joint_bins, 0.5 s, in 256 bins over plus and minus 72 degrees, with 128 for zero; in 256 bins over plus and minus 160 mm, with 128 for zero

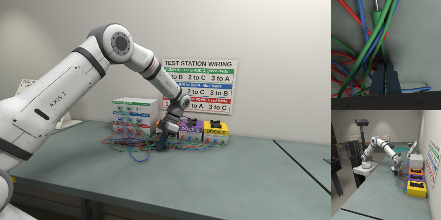R joints 18 41 83 12 76 27, 593 -124 17, -25 29 -92, -76 -65 0, 2. Torso joints 400. Base. Camera -42 -416 324, 90 39 -20, 40 -92 4

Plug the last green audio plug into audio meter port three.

132 121 141 127 123 124 1 128 128 128 128
